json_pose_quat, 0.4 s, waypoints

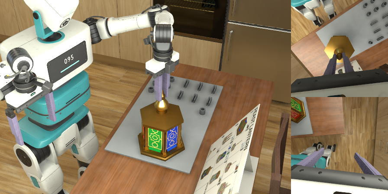R 274 -291 1168, 0 0 -100, 0 -100 0, 128. L 489 124 1136, 0 0 -100, 15 99 0, 25. Base. Camera 1096 -835 1997, -46 65 -61, 82 57 -1
{"right": {"position": [0.274, -0.291, 1.168], "rotation": [0.000, -1.000, 0.000, 0.000], "gripper": 0.128}, "left": {"position": [0.489, 0.124, 1.136], "rotation": [0.000, -0.077, -0.997, 0.000], "gripper": 0.025}, "base": [0.000, 0.000, 0.000]}

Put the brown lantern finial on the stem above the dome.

{"right": {"position": [0.274, -0.290, 1.167]}, "left": {"gripper": 0.021}}
